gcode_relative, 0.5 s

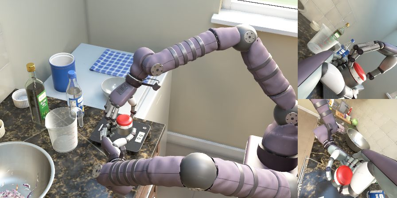R 653 46 1065, 0 0 -100, 56 83 0, 55, tips 15 7 140, 22 77 141, 4 76 141, -12 69 136, -27 72 121. L 654 50 1030, -13 -99 0, -99 13 0, 65, tips 15 -2 140, 21 -81 141, 4 -82 141, -12 -82 136, -27 -85 121. Camera 263 1020 2008, 23 -75 -63, -95 -31 3

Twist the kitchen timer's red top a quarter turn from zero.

T1 G91 G1 X0.0 Y0.1 Z0.0 A0.0 B0.0 C0.0 S39.3
T2 G91 G1 X0.0 Y0.1 Z0.0 A0.0 B0.0 C0.0 S42.1
T2 M100 (thumb) 1.1 -17.6 -0.9
T2 M100 (index) -1.0 12.4 -1.7
T2 M100 (middle) 0.0 7.6 -1.6
T2 M100 (ring) 0.0 7.4 0.1
T2 M100 (little) 0.1 8.2 0.2
